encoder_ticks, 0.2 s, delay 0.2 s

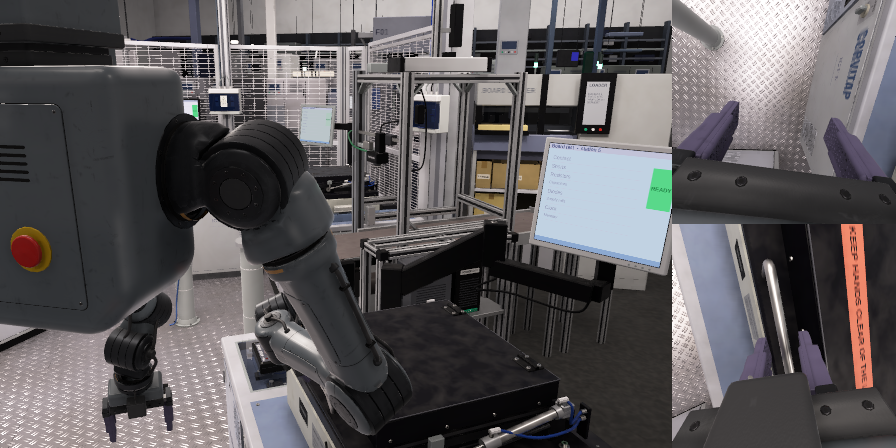R joints 11 25 -49 97 25 -75 -12, 498 -179 297, 50 -20 -84, 48 -74 47, 33. L joints 61 19 -117 106 -71 -49 34, 286 115 252, 22 14 -97, 53 -85 0, 94. Torso joints 774. Base. Camera -522 -472 924, 94 22 -27, 23 -97 0
2178,2328,1492,3156,2334,1200,1916,33,2743,2259,711,3258,1236,1488,2434,94,774,0,0,2048

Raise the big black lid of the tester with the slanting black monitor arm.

2174,2306,1519,3104,2308,1242,1917,33,2743,2259,711,3257,1237,1488,2433,94,774,0,0,2048
